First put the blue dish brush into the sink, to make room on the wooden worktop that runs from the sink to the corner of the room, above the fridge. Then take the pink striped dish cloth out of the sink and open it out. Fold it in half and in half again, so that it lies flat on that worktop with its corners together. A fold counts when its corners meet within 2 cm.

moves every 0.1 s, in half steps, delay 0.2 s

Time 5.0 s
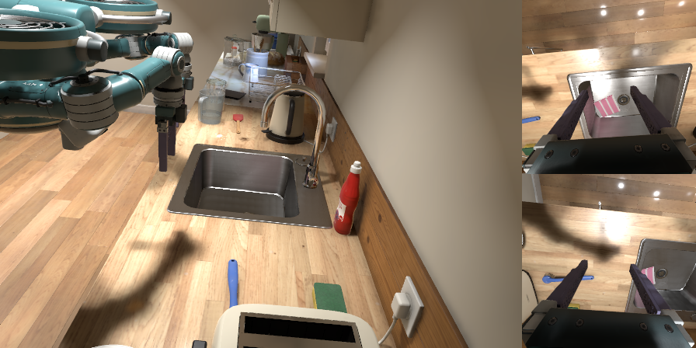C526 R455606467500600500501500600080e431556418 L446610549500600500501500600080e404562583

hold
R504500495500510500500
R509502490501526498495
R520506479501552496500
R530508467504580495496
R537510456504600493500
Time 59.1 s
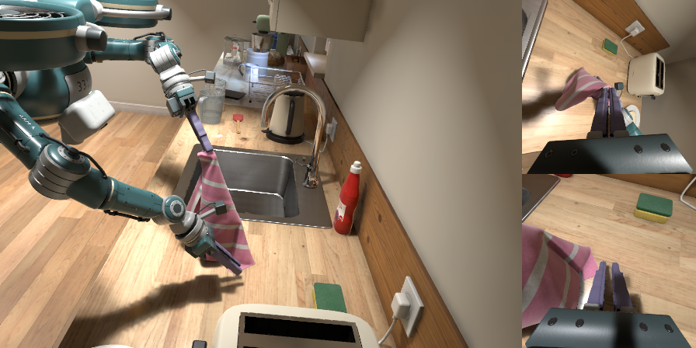C526 R504657438568571517523502403011e421586407 L480593460553571454521437425002e433555541

R507506521
R503502511501498498500
hold
hold
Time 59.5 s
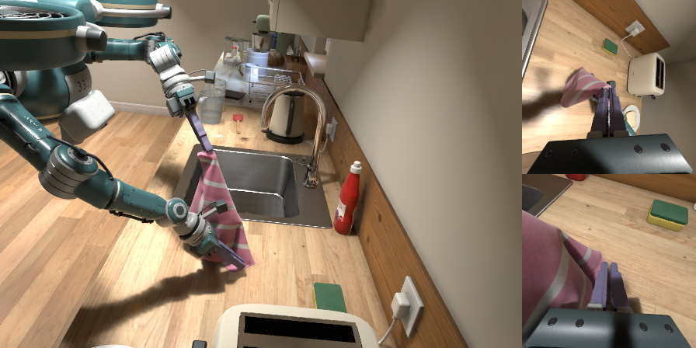C526 R506659444570569520528500404005e421588413 L480593460553572454521437425002e433555541

hold
hold
hold
hold
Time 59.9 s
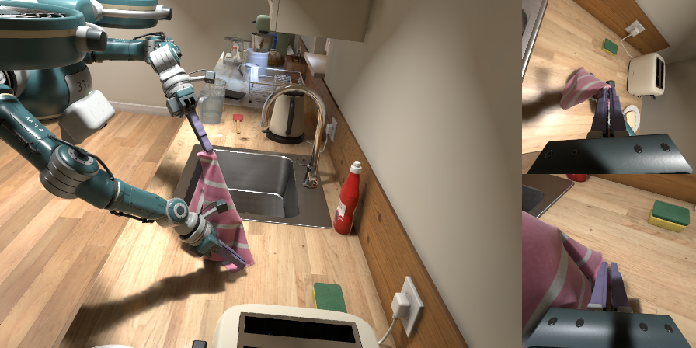C526 R506659445570568521528501404005e421589413 L480593460553572454521437425002e433555541

hold
hold
hold
hold
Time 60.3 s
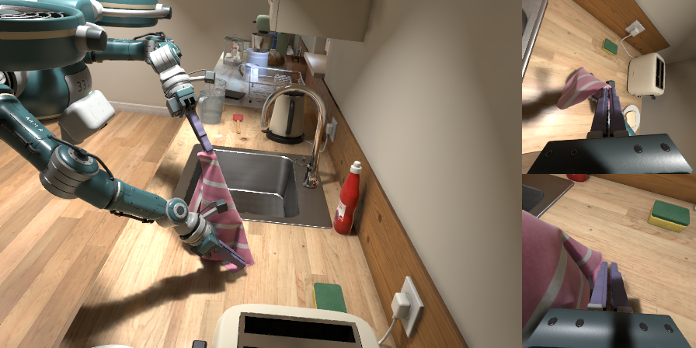C526 R506659445570568521528501404005e421589413 L480593460553572454521437425002e433555541

hold
hold
hold
hold
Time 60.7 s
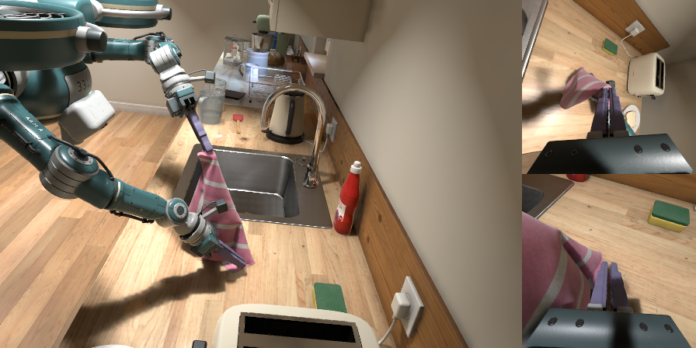C526 R506659445570568521528501404005e421589413 L480593460553572454521437425002e433555541

hold
hold
hold
hold
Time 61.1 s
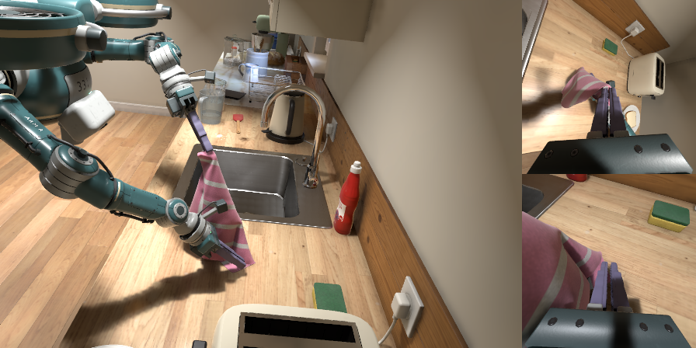C526 R506659445570568521528501404005e421589413 L480593460553572454521437425002e433555541

hold
hold
hold
hold
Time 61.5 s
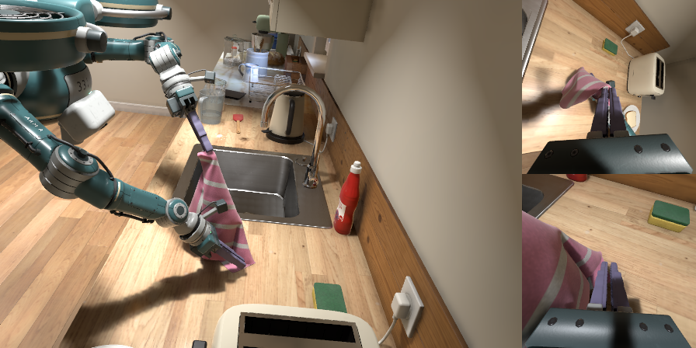C526 R506659445570568521528501404005e421589413 L480593460553572454521437425002e433555541

hold
hold
hold
hold
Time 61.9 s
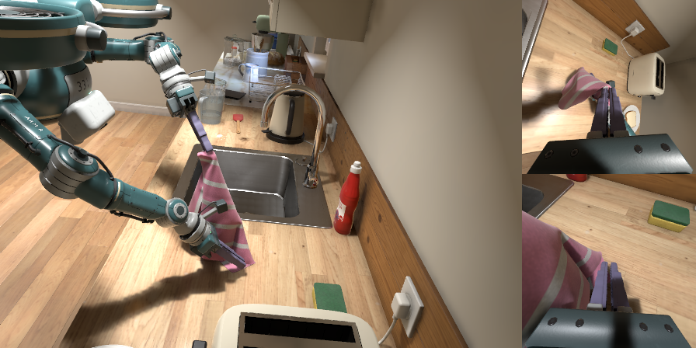C526 R506659445570568521528501404005e421589413 L480593460553572454521437425002e433555541

hold
R498502501
R495504505498500499500
R492506506
R492506506
R492504506
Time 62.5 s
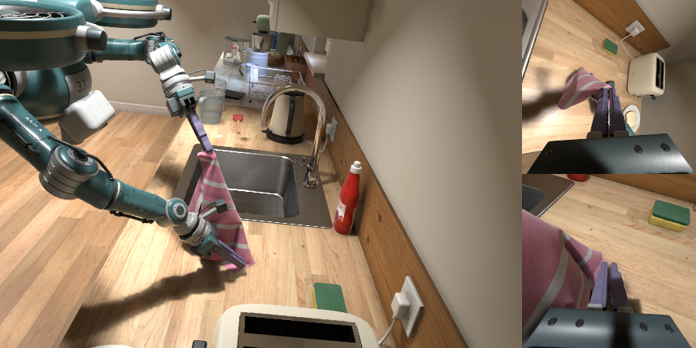C526 R506660445570568521528500404005e421589413 L480593460553571454521437425002e433555541

R492504508
R492506508
R495508505
R497508503
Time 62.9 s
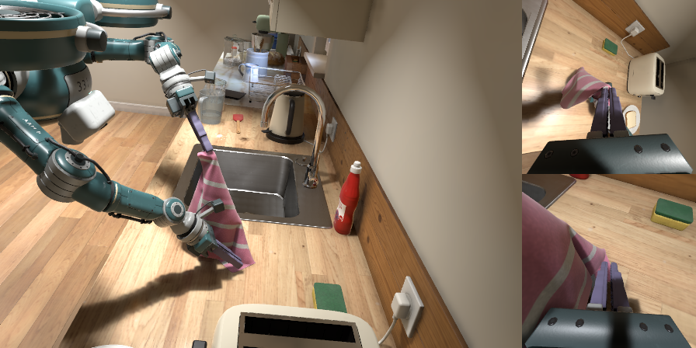C526 R504661446570568520528500404005e420591413 L480593460553572454521437425002e433555541

R499508502
R500508500
R501508498
R500500500500500500497
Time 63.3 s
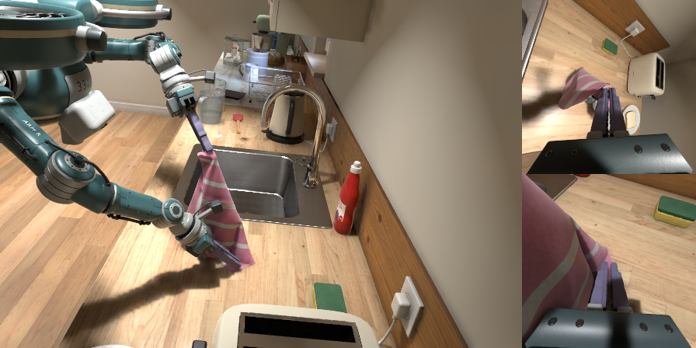C526 R503662447570568520528500404005e419592413 L480593460553572454521437425002e433555541

R498500499
hold
R500500500500500500506
hold
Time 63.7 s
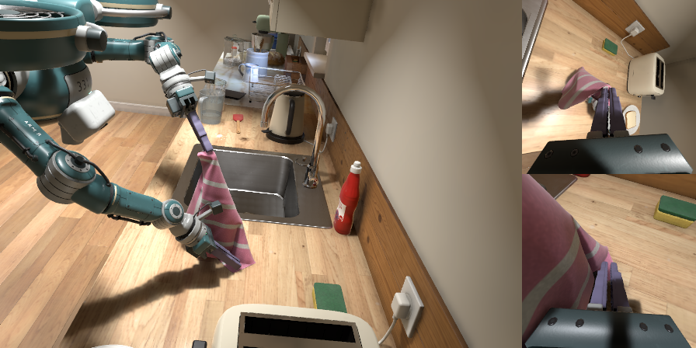C526 R504662447570568520528500404001e419592414 L480593460553572454521437425002e433555541

hold
hold
hold
hold
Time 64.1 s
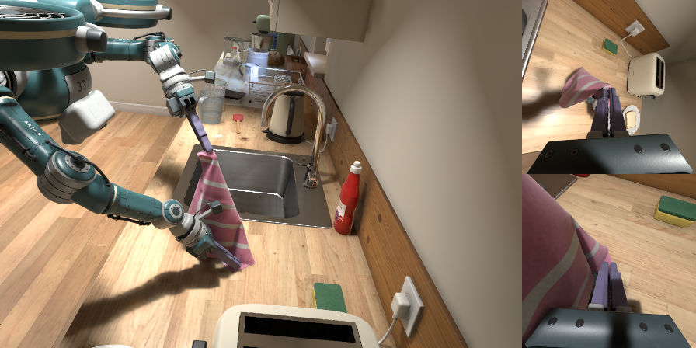C526 R504662447570568521528500404004e419592414 L480593460553572454521437425002e433555541

hold
hold
hold
hold
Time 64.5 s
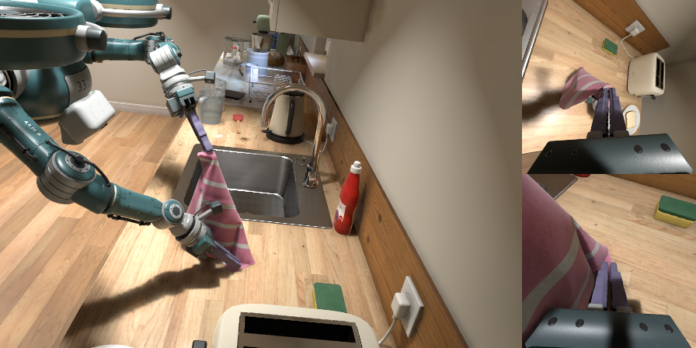C526 R504662447570568521528500404004e419592414 L480593460553571454521437425002e433555541

hold
hold
hold
hold
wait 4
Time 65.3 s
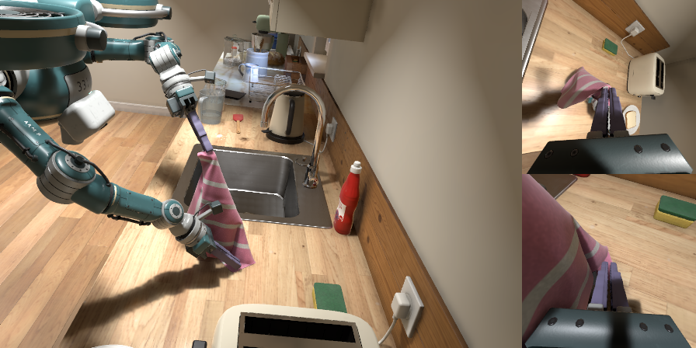C526 R504662447570568521528500404004e419592414 L480593460553572454521437425002e433555541

hold
R499502498 L493502504499502502500
L485504508500506506500
L472506517499510510500
L463510523498512514500
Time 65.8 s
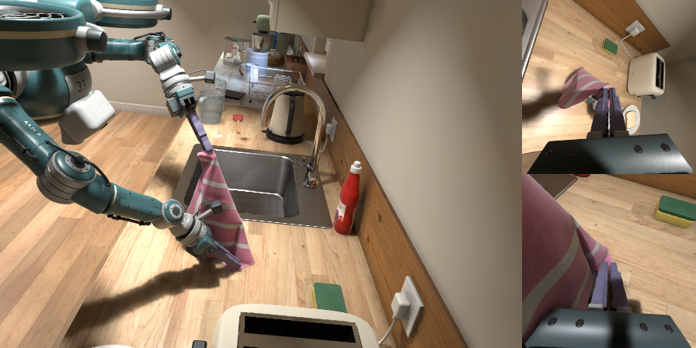C526 R503662447570568521528500404004e419592414 L480593461552572454521437425002e433555541

L457512530499514518500
L455512529499516520500
L455510529499518518500
L452512531499516518500
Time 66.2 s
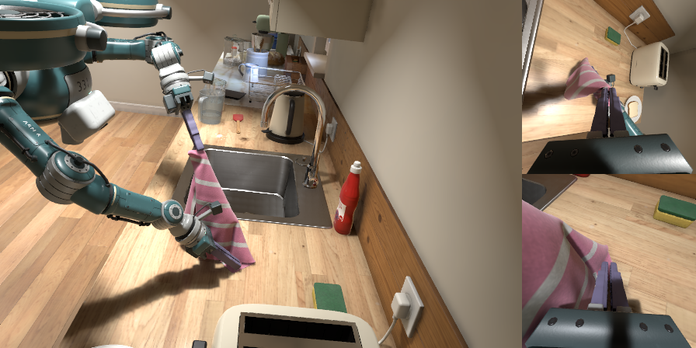C526 R503662447570568521528500404004e419592413 L474595465542575450520438424002e432556548

L452510531499516518500
L455510529499516518500
L465508522500512515500
L477506515501508511500
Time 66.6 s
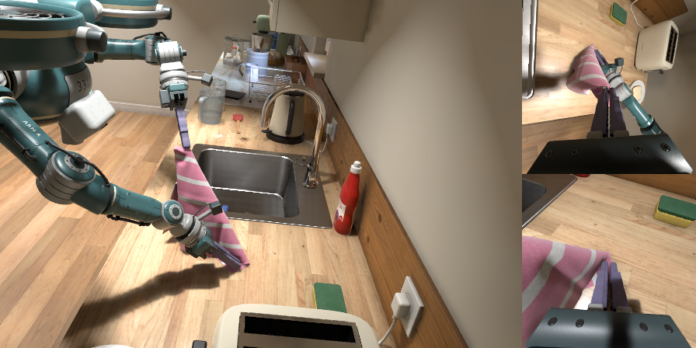C526 R503662447570568521528500404004e419592413 L465596471527579445520440423002e429558555

L488504507500504506500
hold
hold
L500500500
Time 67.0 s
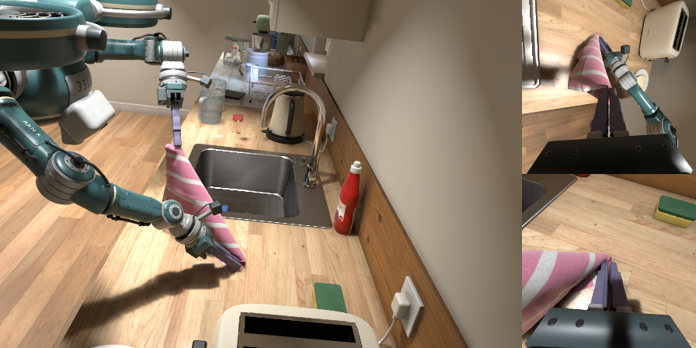C526 R503662447570568521528500404004e419592413 L459598474518581444519441421002e427559558

hold
hold
hold
hold
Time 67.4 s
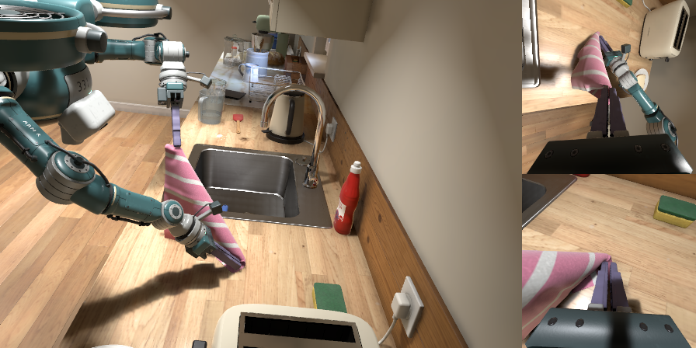C526 R503662447570568521528500404004e419592413 L459598474517581444519441421002e427559558

hold
hold
hold
hold
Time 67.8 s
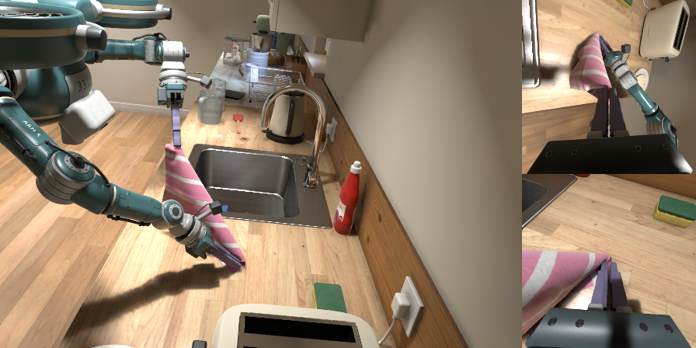C526 R503662447570568521528500404004e419592413 L459598474517581444519441421002e427559558

hold
hold
hold
hold
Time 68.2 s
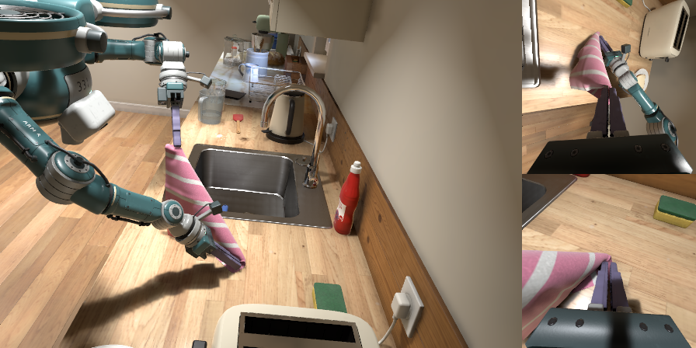C526 R503662447570568521528500404004e419592413 L459598474517581444519441421002e427559558

hold
hold
hold
hold
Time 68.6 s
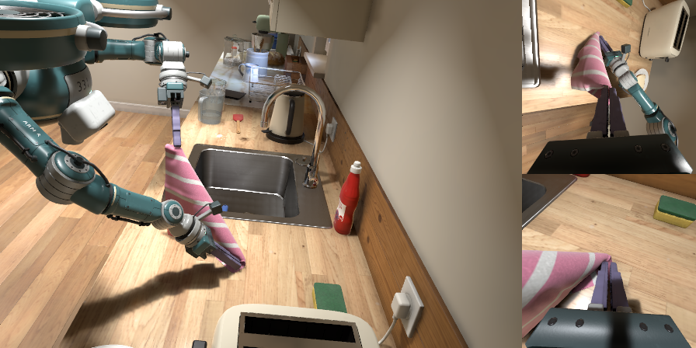C526 R503662447570568521528500404004e419592413 L459598474517581444519441421002e427559558

hold
hold
hold
hold
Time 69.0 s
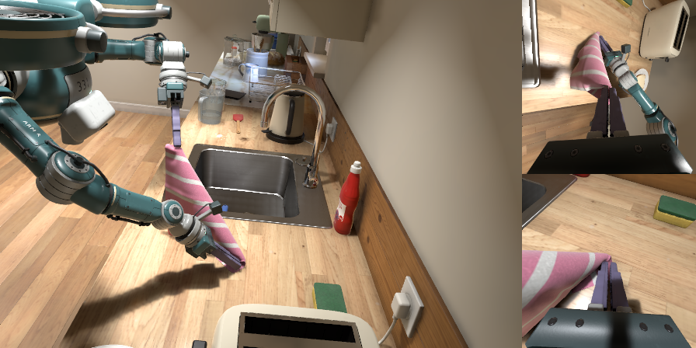C526 R503662447570568521528500404004e419592413 L459598474517581444519441421002e427559558

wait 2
L502504507504500499500
L506508514509500496500
L511514528518500495500
L516520540525500492500
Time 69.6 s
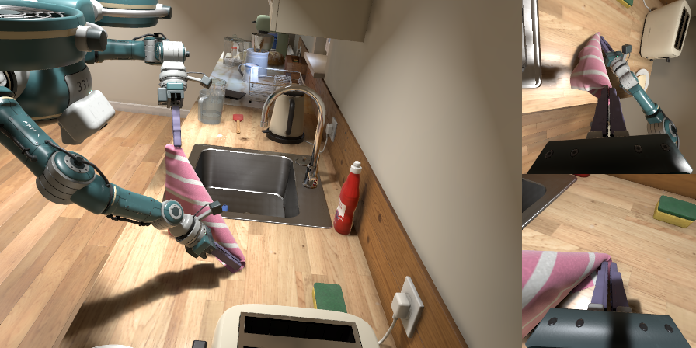C526 R503662447570568521528500404004e419592413 L460598475518582445519442420002e427559558

L522526549532500490500
L526530555534500489500
L528534555536502497500
L528538555535502509500
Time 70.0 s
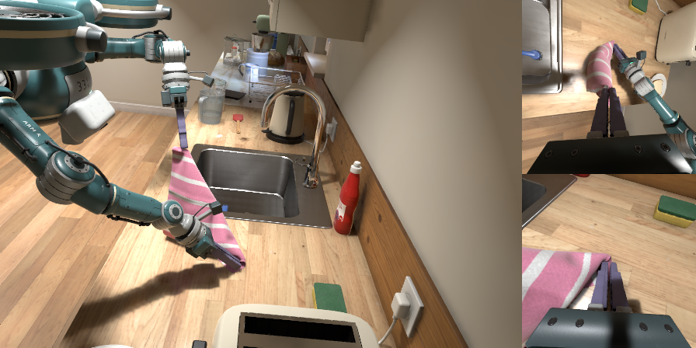C526 R503662447571568521528500404004e419592413 L463602483522589460516456412002e428557558

L529542552532504519500
L531544552532502521500
L532546550531502523500
L532544550532502521500
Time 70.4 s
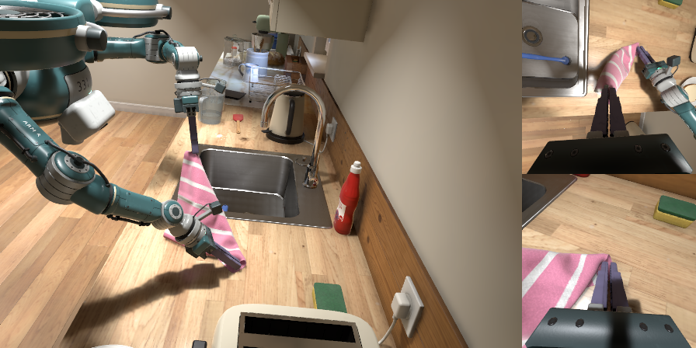C526 R503662447571568520528500404004e419592413 L469610493515597480516478404002e430556553

L533542546523502515500
L535540545517502507500
L536542543509500498500
L539540540502500492500
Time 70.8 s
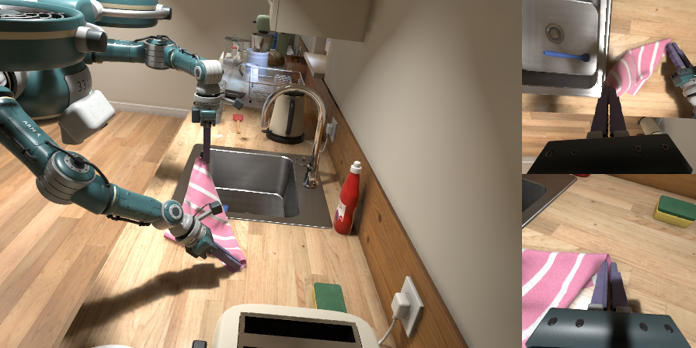C526 R503662447571568520528500404004e419592413 L475618503503600498516497401002e433557543

L539540540499500489500
L539538540499500489500
L539538540501500490500
L539538540501500490500
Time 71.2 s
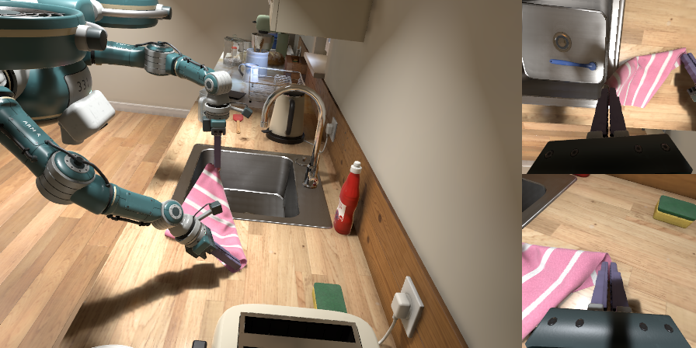C526 R503662447571568521528500404004e419592413 L483626510506600499516498401002e433561542

L536536537501500490500
L533532532499500489500
L523522523
L514514516500500494500
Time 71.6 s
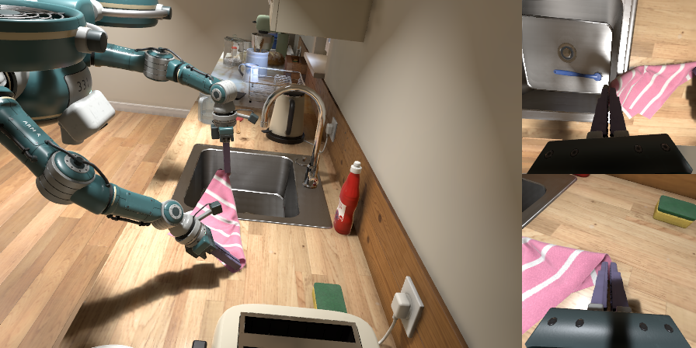C526 R503662447570568521528500404004e419592413 L490633518513599499516497401002e433565542

L509508506
L503504503
hold
hold
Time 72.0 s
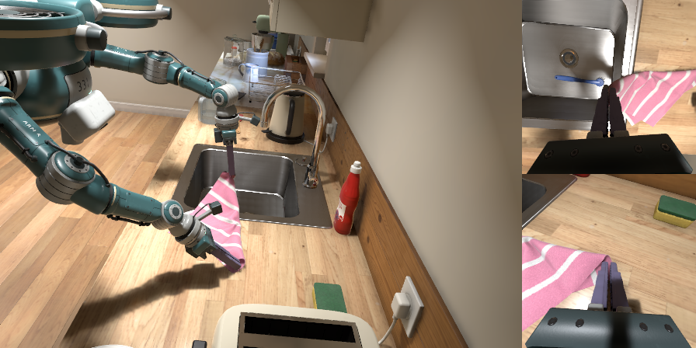C526 R503662447570568521528500404004e419592413 L493636521516599499516496401002e432567542

hold
R494492498499498504504
R487480494496494507507
R477462492494488513500
R464452494491482518511
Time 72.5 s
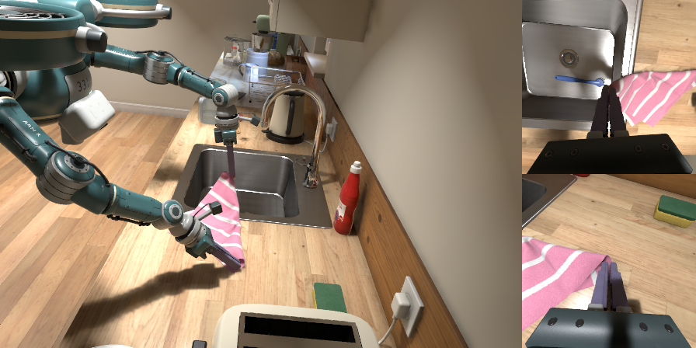C526 R503662447570568521528500404004e419592413 L493636521516599499516496401002e432568542

R449460513485474523500
R436476536483464524503
R430492558481458526500
R430502568479454523503
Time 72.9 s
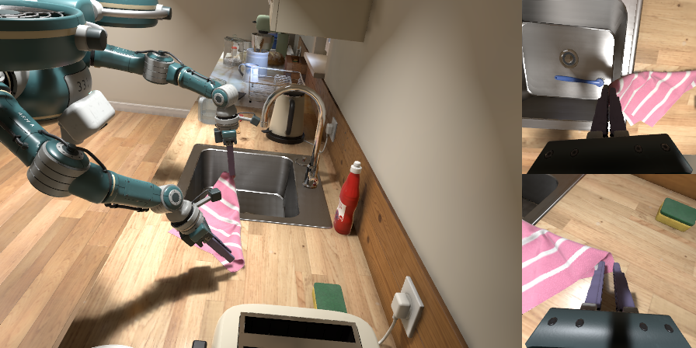C526 R497654446560577523539497408015e421582404 L493636521516599499516496401002e432567542

R428506576479454523500
R428506576479454523503
R428504574479454523500e526480555
R429506570479454523503
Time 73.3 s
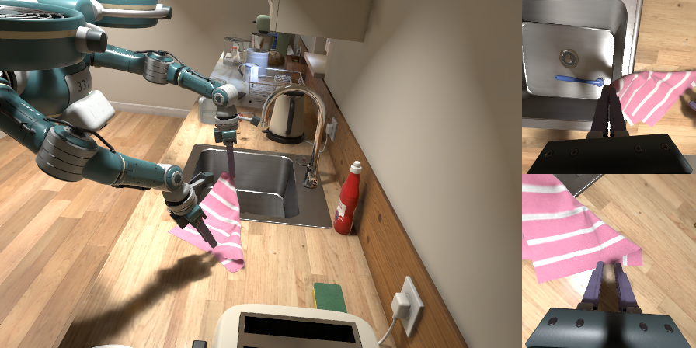C526 R483654458540588526564494423021e425576407 L493636521516599499516496401002e432567542

R430504568479456523500
R433504565480458521500
R446502552485466517500
R463502536491476512500
